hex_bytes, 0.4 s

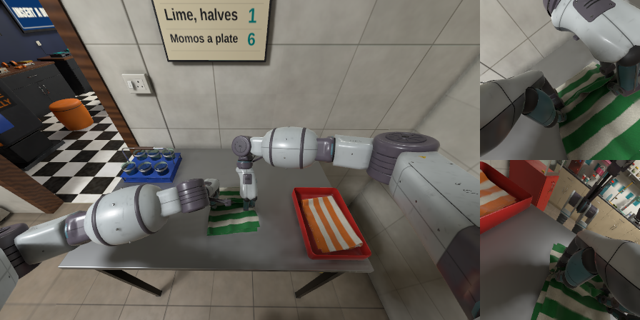R 39 608 380, 0 100 1, -1 1 -100, 0, tips 18 47 153, 27 65 154, 7 66 155. L -110 609 384, 1 100 0, -2 0 -100, 0, tips 21 -45 154, 29 -64 155, 6 -63 154. Base. Head 0 43. Camera 1500, 0 68 73, 100 0 0

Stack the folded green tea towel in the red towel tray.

8017FA670800800800FFF8008008008008008008008008008007FC66E8098087FDFFF800800800800800800800800800800800800800800
